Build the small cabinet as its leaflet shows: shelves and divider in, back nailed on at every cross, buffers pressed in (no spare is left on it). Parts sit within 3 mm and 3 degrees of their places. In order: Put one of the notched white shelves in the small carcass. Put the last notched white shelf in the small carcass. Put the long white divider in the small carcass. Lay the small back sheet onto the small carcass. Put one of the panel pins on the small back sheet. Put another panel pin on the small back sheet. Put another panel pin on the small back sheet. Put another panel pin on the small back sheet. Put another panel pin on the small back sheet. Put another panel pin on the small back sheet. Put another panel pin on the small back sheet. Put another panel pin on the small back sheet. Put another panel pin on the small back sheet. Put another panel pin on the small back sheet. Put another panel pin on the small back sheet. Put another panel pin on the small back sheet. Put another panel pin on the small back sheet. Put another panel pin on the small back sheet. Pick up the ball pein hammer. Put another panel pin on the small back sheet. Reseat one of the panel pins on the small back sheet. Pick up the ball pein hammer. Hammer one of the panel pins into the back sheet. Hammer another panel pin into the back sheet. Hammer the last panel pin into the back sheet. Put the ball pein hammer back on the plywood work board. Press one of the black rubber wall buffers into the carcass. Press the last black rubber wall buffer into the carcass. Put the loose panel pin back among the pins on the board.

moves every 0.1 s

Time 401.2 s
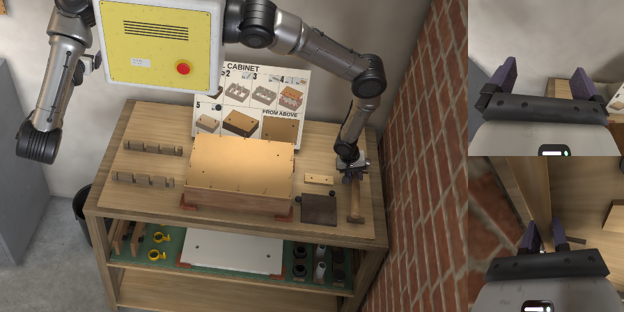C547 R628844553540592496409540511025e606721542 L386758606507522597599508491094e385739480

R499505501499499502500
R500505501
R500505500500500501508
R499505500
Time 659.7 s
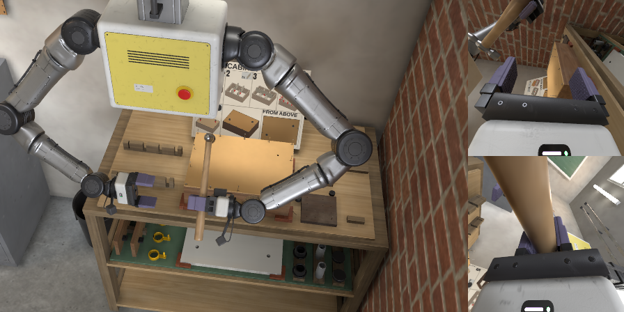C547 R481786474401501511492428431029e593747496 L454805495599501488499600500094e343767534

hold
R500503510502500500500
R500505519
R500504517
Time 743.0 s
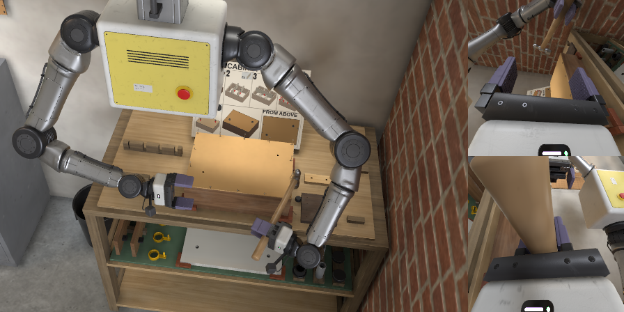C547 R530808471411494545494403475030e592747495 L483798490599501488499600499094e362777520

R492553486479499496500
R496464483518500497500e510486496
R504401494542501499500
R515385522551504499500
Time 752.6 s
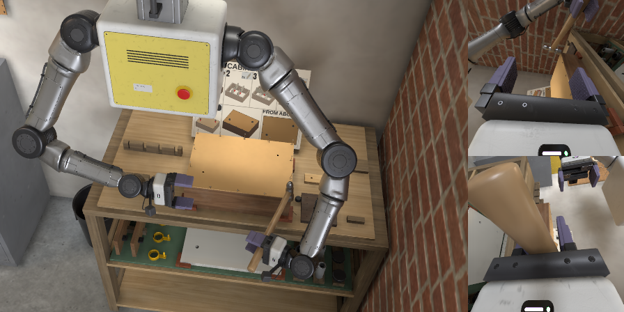C547 R526819465411503545494400495033e584755492 L483798490599501488499600500094e362777520

R507402492540500499500
R519392524546504500500
R524406547542506500500
R515443535526504501500
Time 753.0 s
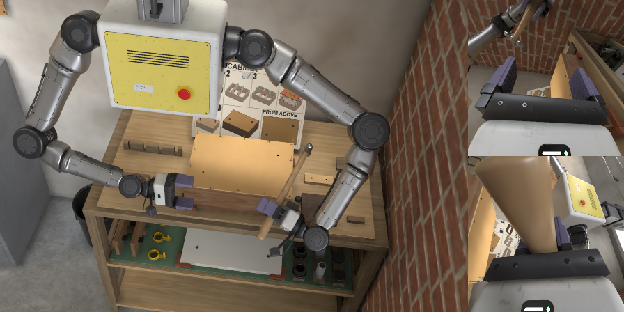C547 R533780475413478543491419442030e602733498 L484798490599501488499600500094e362777520

R506476513511502501500
hold
hold
R496544494481496498500
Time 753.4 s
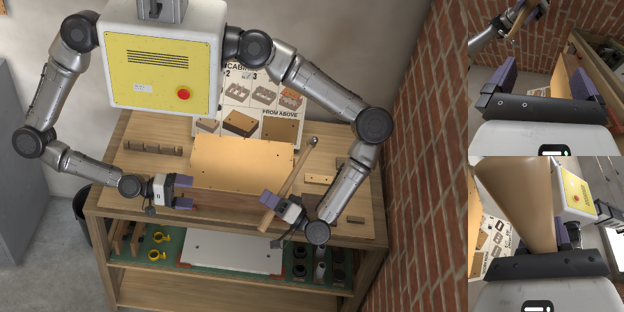C547 R533777475414475544493421440030e604730501 L483798490599501488499600499094e362777520

R491589486459493498500e471548485
R484614482448495500500
R483612483451498498500
R490548480482500496500
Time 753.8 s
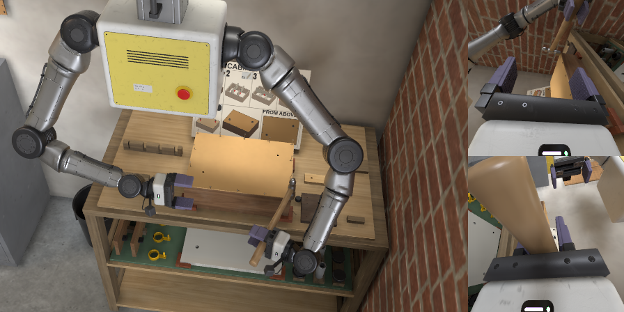C547 R528821469411504545496400501037e588752494 L483798490599501488499600500094e362777520

R496458475520500497500
R510401492541501499500
R524392527546504500500
R529410549541505500500
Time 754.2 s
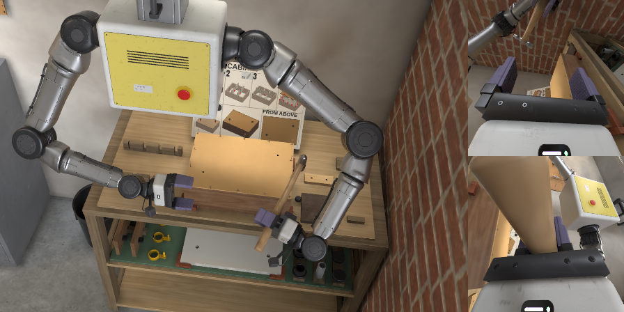C547 R531791468412486545493410458030e598738495 L483798489599501488499600499094e362777520

R518446535525503501500
R506479512509502501500
hold
hold
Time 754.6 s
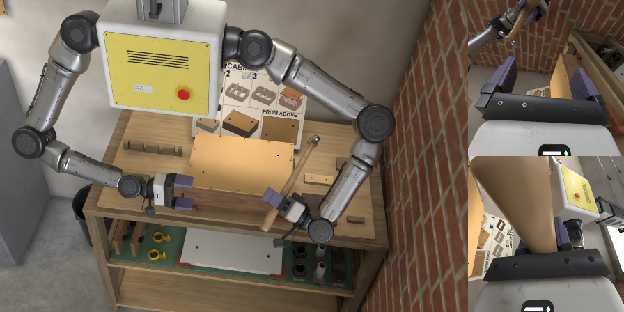C547 R535777476414475544493420441030e605729502 L483798489599501488499600499094e362777520

R495543491481496498500
R489587479460493499500e469550480
R482613475449495500500
R482612479452498498500
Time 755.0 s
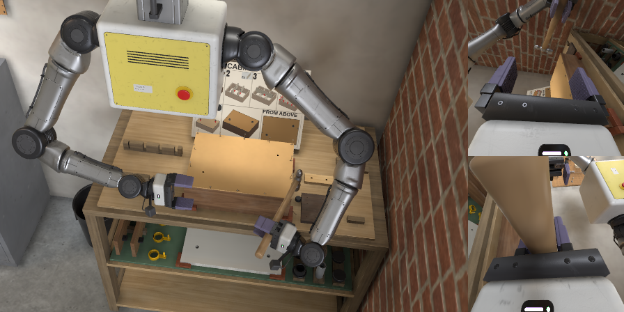C547 R531811469411498545500400494030e594745496 L483798489599501488499600499094e362777520

R488555480479500496500
R493468476516500497500
R503407487538500499500
R519395521545503499500
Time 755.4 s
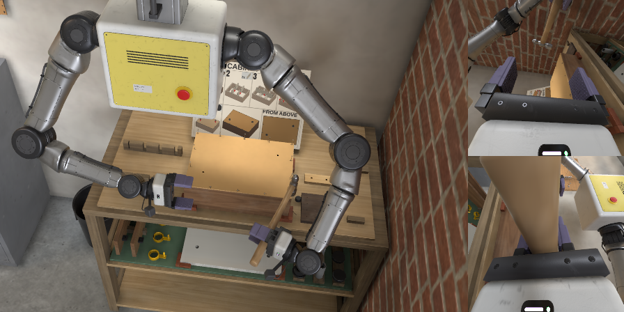C547 R529797463411490545495405470030e591746491 L483798489599501488499600499094e362777520

R530404550544506499500
R522438542530504500500
R509472517514502500500
hold
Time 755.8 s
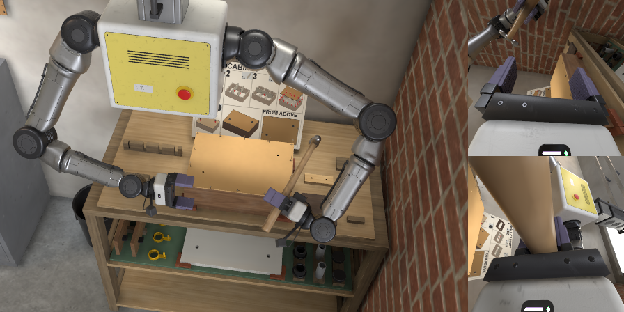C547 R536777476413476543493420440030e606728502 L484798490599501488499600500094e362777520

hold
R493546495482497498500e486527491
R486593487462494498500
R479618482450495499500
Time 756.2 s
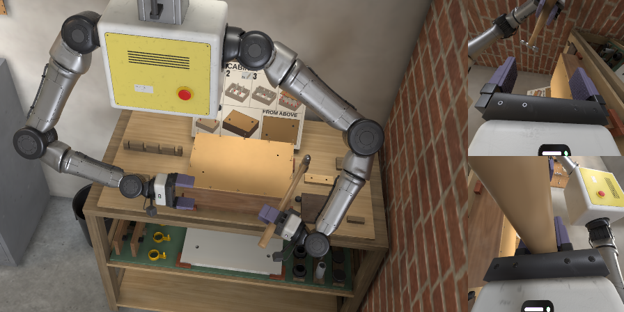C547 R533800472411490545498404474030e599739498 L484798490599501488499600500094e362777520

R479615482450497498500
R487550481480499496500
R493461477519500497500
R506400491541501499500
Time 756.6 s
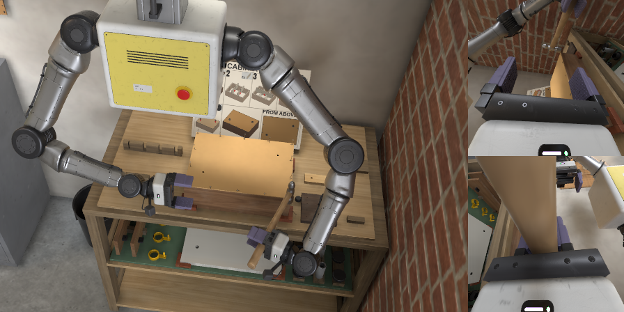C547 R527808464411496545495402481031e588750491 L483798490599501488499600500094e362777520

R522389526547504499500
R530405549542505499500
R520445536525504501500
R507480512
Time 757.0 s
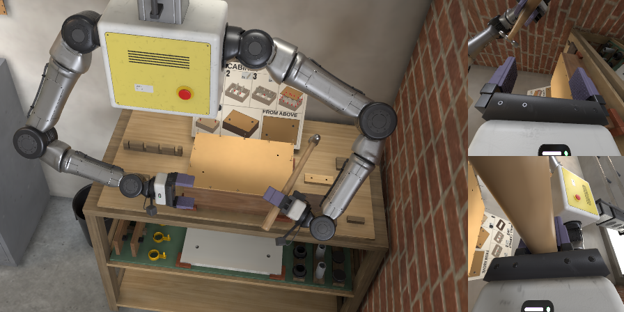C547 R536777478413476543492420440030e606728502 L484798490599501488499600500094e362777520

R499497499502501501500
hold
R499512499496498498500
R491554490476496498500e482531489
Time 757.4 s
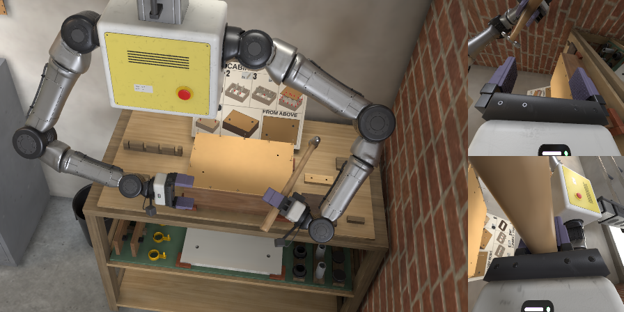C547 R536780477413478544494416446030e605729502 L484798490599501488499600500094e362777520

R482594482458494499500
R478614480450496499500
R481605481454498498500
R489528477490500496500
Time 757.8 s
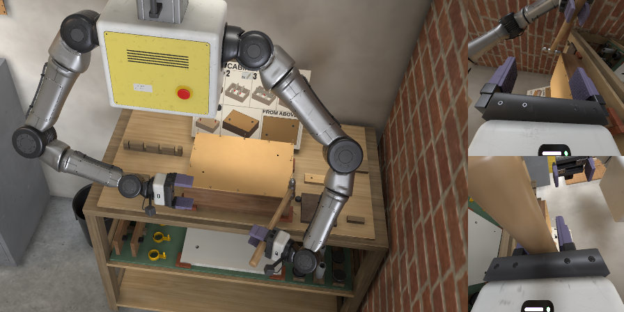C547 R528821469411505545496400502038e588752494 L483798490599501488499600500094e362777520

R496440474525500498500
R512393498543501500500
R528391536547504500500
R530416551538505499500
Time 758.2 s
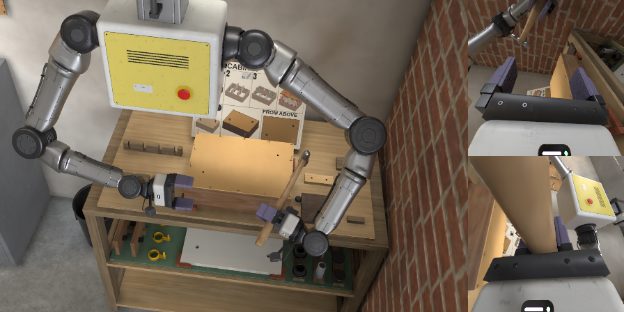C547 R532788470412484544494411455030e600735497 L483798489599501488499600499094e362777520

R517454532521504500500
R504484508
hold
hold
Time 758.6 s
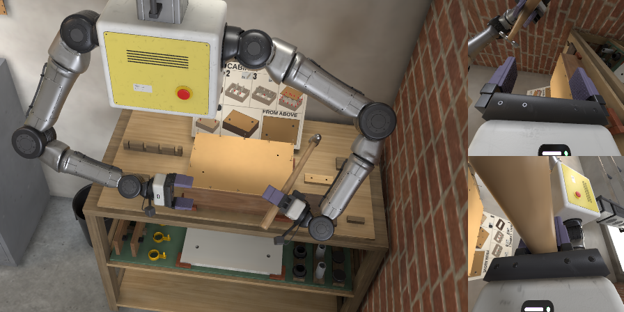C547 R536776478414475544493419441030e606727503 L483798489599501488499600499094e362777520

R493546492481496499500
R485592481460493499500e468553480
R477618477448495500500
R478614479450498498500
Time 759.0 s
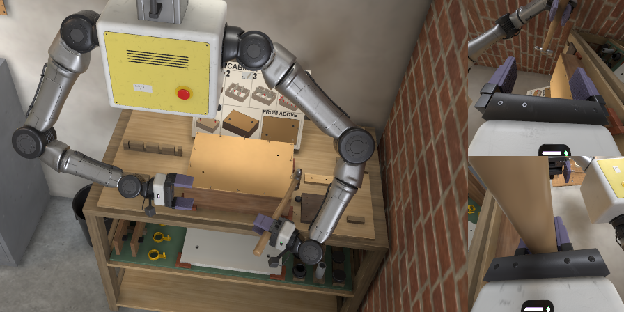C547 R530811471411498545500400495030e595745496 L483798490599501488499600499094e362777520

R487548477481499496500
R494457472521500496500
R508400491543501499500
R525392529548504499500
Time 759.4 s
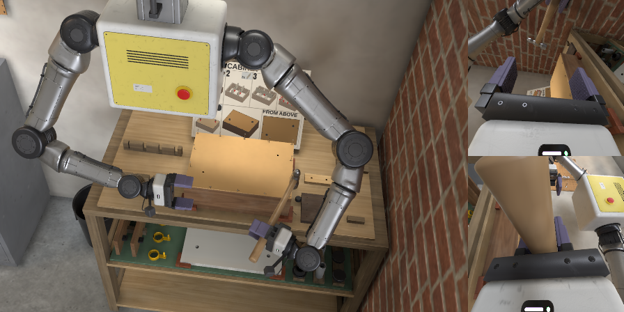C547 R529795466411488545495406466030e592744492 L483798489599501488499600499094e362777520

R532410553542505499500
R521447538525504500500
R506479513
hold
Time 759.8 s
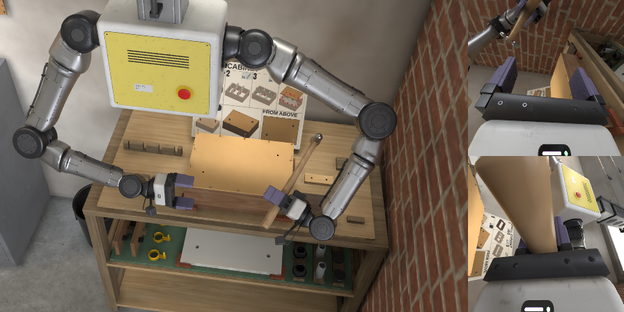C547 R536777478414475544493419442030e606727502 L483798489599501488499600499094e362777520

hold
R492545491481496498500
R482591480460493499500e467554478
R475618475447495500500
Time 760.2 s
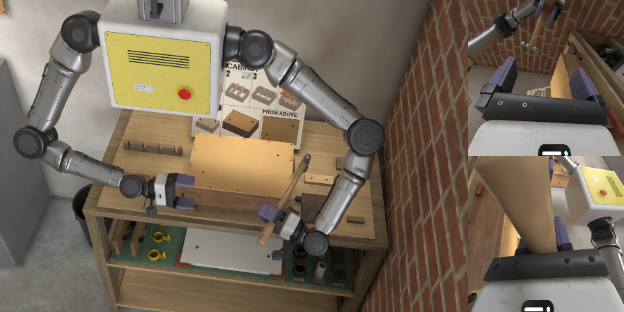C547 R532800473411490545499403476030e599738498 L484798489599501488499600499094e363777520

R478613478450498498500
R488541476484500496500
R495453472523499496500
R513427489540492496500
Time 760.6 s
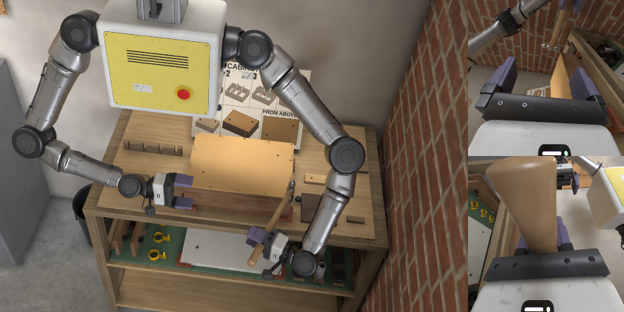C547 R526806463410496544496402481030e588749491 L483798490599501488499600499094e362777520

R535461523540484491500
R548496550538479486500
R550505555536478484500
R536504536526484489500
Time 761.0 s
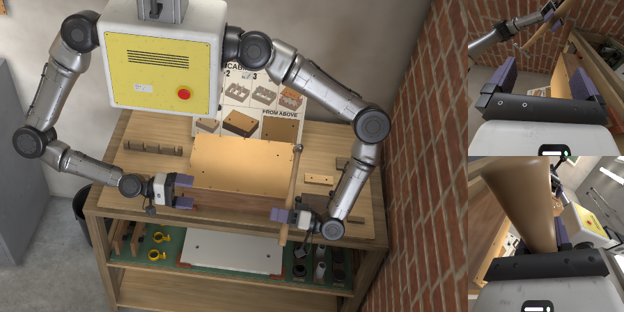C547 R542802478402498517491422438030e605733506 L483798490599501488499600500094e362777520

R517501515
R502500502503500499500
hold
hold
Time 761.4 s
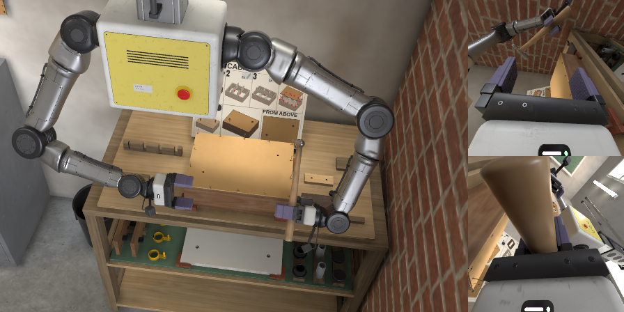C547 R546803482401500512492428431030e607730509 L483798490599501488499600499094e362777520

R501508499487500501500
R499521497465500504500
R498531495449500506500
R500533495446499505500
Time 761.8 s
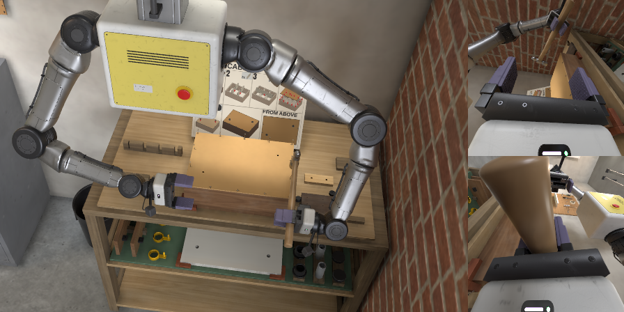C547 R546812481401499512499402481030e604738508 L483798490599501488499600500094e362777520

R502514495479499501500
R502486496523500496500
R500457503548500494500
R499435512555500494500
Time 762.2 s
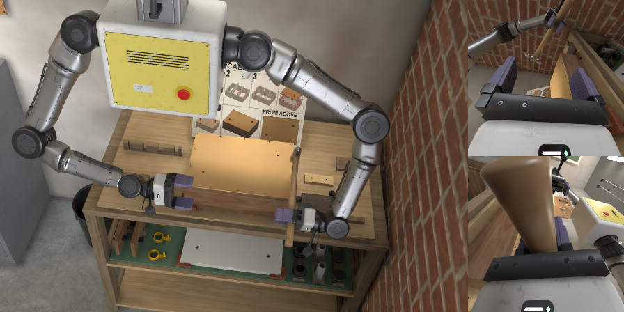C547 R546807480401500511495409460030e605734508 L483798490599501488499600499094e362777520

R500445513541500496500
R500472507519500498500
hold
hold
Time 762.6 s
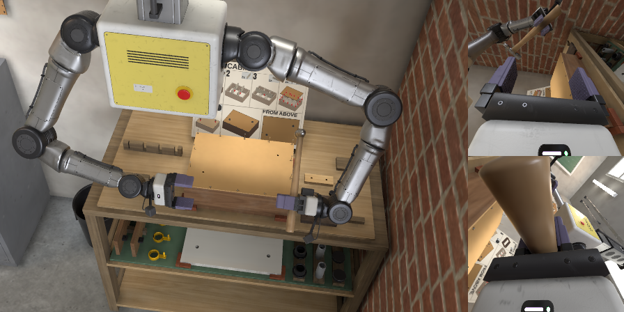C547 R546793483401500511492428431030e611722512 L483798490599501488499600499094e362777520

R501525496481500502500e492524496
R501551492459500504500
R498569491445500506500
R498561490451499505500
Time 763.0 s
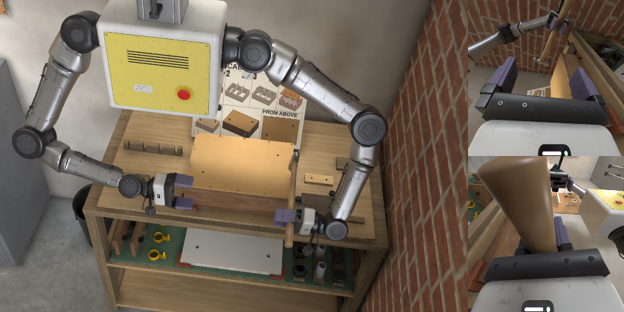C547 R546814480401499512499401486030e604738509 L483798490599501488499600500094e362777520

R500515491491499500500
R502459494529500497500
R503405508548503507500
R503381522549505518500
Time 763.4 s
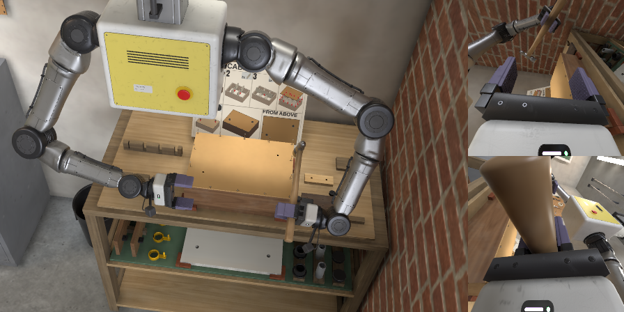C547 R546799479401493511501411455030e607731509 L483798489599501488499600499094e362777520

R501414521532504517500
R500464509
R499494500502501503500
hold
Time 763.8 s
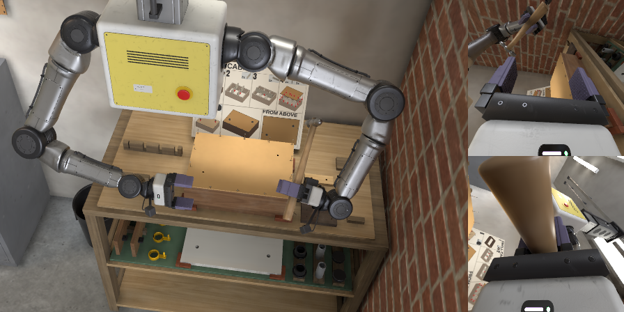C547 R546777484404475511511426433030e612719514 L483798489599501488499600499094e362777520

R501507500499500498500
R501544496483496492500
R500587490464494486500
R498614488454495482500
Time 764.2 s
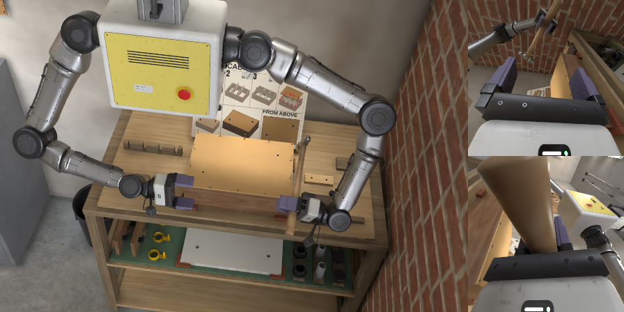C547 R547801482401490512506406466030e608729511 L484798490599501488499600500094e362777520

R497616488454498481500
R500547489485499490500
R503450489523500504500
R506386502544501515500
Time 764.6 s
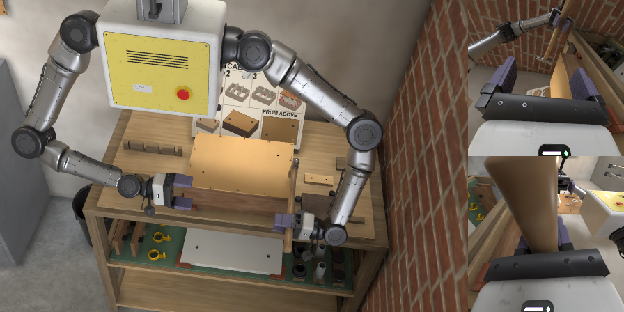C547 R546806477401495512501405469031e602740506 L483798490599501488499600500094e362777520

R504375522550505517500
R500411527538506513500
R498458515518503507500
R499489503505501503500
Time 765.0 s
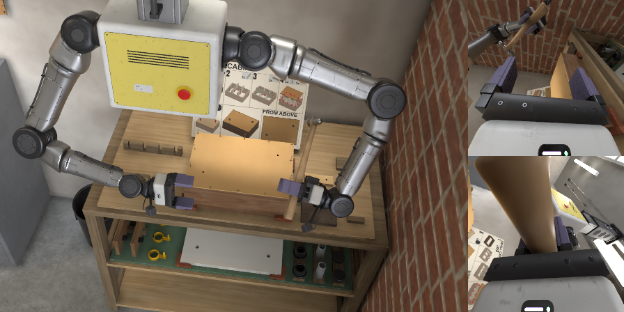C547 R547777485403476511511427433030e612718514 L483798490599501488499600500094e362777520

R500498499
hold
R500501501
R500533497488498494500
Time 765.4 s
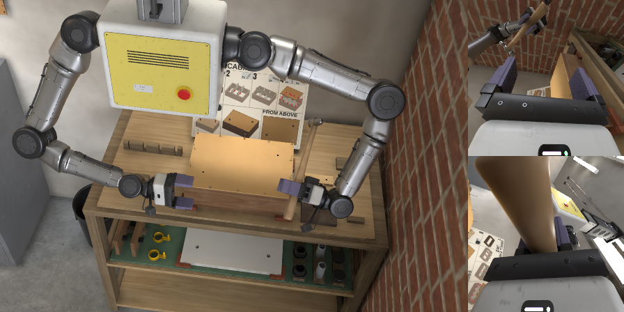C547 R547777485404475511511427433030e612718514 L483798490599501488499600500094e362777520

R500579492469494487500e484546486
R499612489455494483500
R497620488453497481500
R499574487473500486500
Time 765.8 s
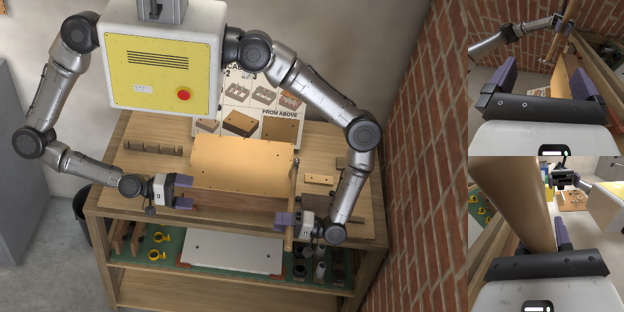C547 R547816481401499512499401486030e602742508 L483798490599501488499600500094e362777520

R502479485514500500500
R506403494536500513500
R506376519548503518500
R501399532542506515500
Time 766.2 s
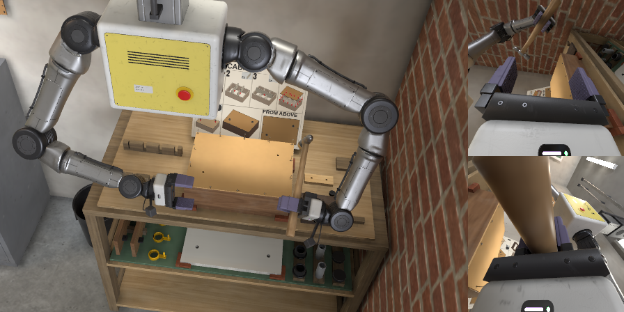C547 R548786482402482511508420441030e609727510 L484798489599501488499600499094e362777520

R498445523524504509500
hold
R500498499
hold
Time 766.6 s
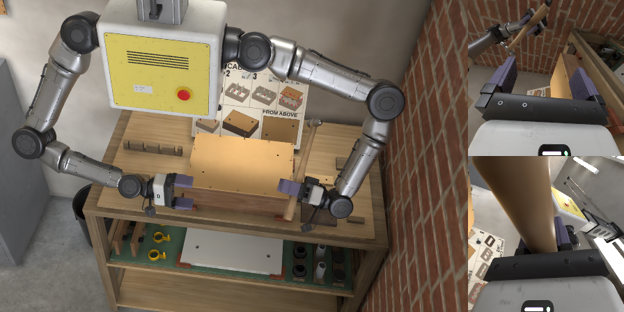C547 R547778485404475511511427433030e612719514 L483798489599501488499600499094e362777520

R500520498493499496500
R499564492475496489500
R498603486459494484500
R497619486453496482500e464572482
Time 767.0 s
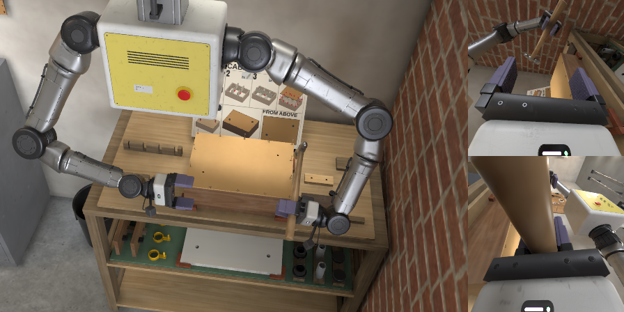C547 R547807482401493512503404472030e607732509 L483798490599501488499600499094e362777520

R499597488462499484500
R502507487501500496500
R505418489531500509500
R507376510546502516500
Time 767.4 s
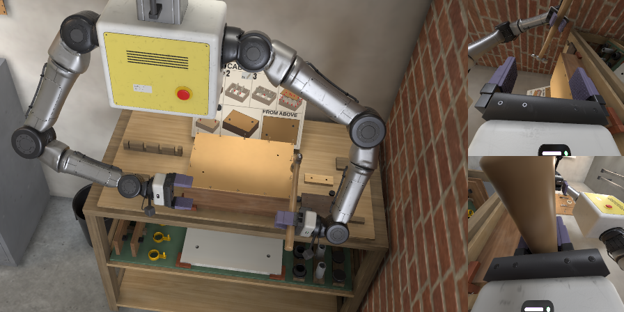C547 R547802478401492512503408461030e603738507 L483798490599501488499600499094e362777520

R505385531547505516500
R501430529530505511500
R499473512
R499495500502501502500
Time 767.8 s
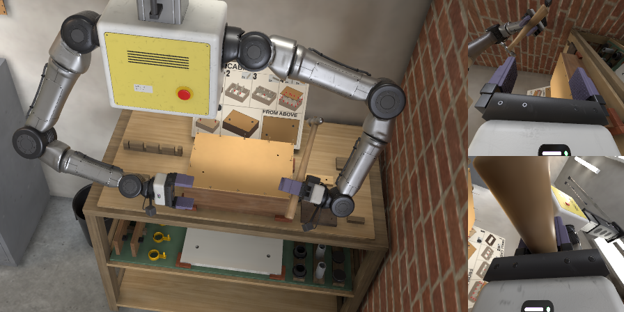C547 R548778486404476512511426433030e612718515 L483798490599501488499600500094e362777520

hold
hold
R498546493483496492500
R495594485463494485500
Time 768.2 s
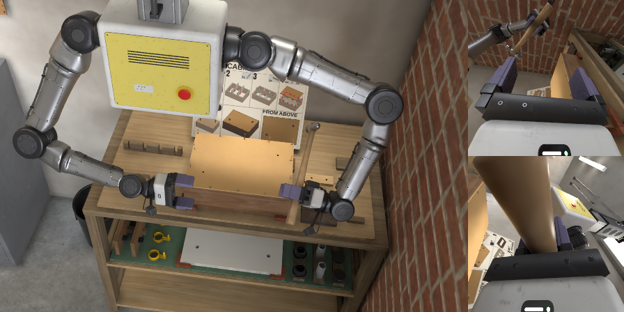C547 R548789484402483512508416447030e611721513 L484798490599501488499600500094e362777520

R492619484452495483500
R495616486454498481500
R501554487482499489500
R506457484520500503500e513476501
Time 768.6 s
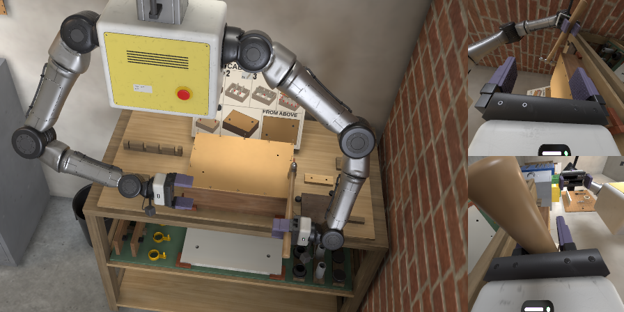C547 R546820479401503512495401485033e598746505 L483798490599501488499600500094e362777520

R508390498543501514500
R506375526550505518500
R501408535540506514500
R498455522520504508500
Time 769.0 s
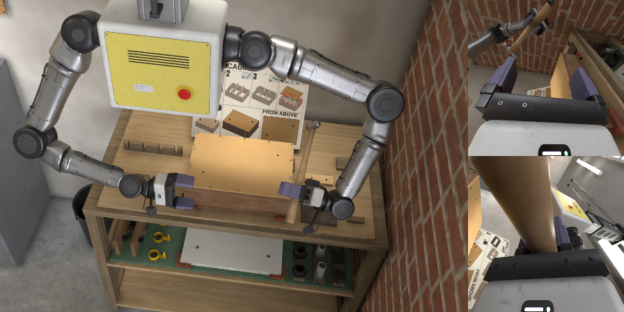C547 R548781485403479511509425435030e612720514 L484798490599501488499600500094e362777520

hold
R500499499
R501500500
R500529497491497494500
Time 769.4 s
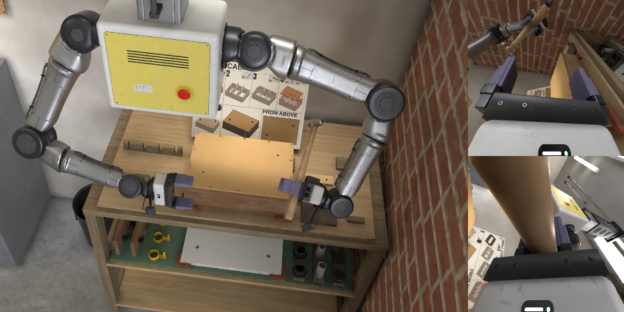C547 R548778486404475512511427433030e612719514 L483798490599501488499600500094e362777520

R499575491471494487500
R497607487457495484500
R497614487455498482500
R499589487467499484500
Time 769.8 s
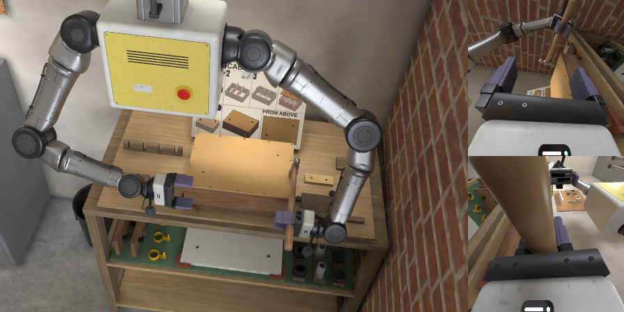C547 R547820482401501512497401487033e601741507 L483798490599501488499600500094e362777520

R503503484504499496500
R505418486530500510500
R507378509544502517500
R504385533546505517500
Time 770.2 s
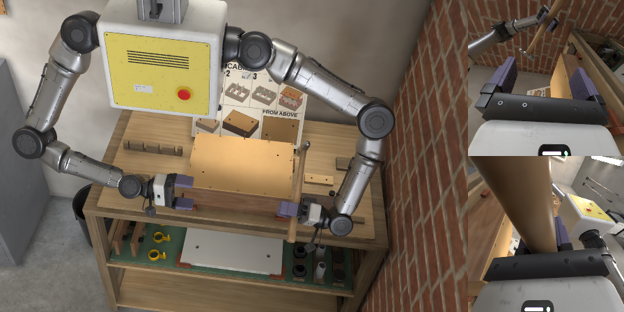C547 R548791481402485511507416446030e607730508 L484798489599501488499600499094e362777520

R500428532530505511500
R498470514512503505500
hold
hold
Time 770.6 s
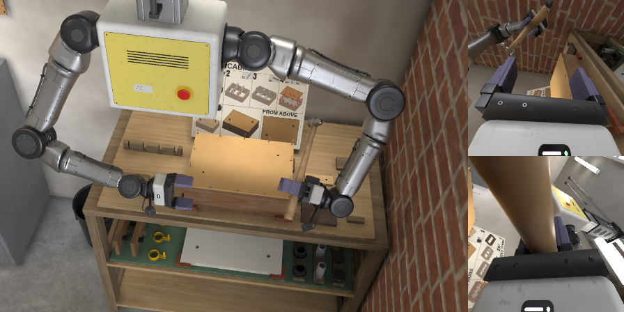C547 R548779487404476512510427432030e612718514 L483798489599501488499600499094e362777520

R501547494482496493500
R500595487463493486500e477558480
R496619483453495483500
R496615485456498481500
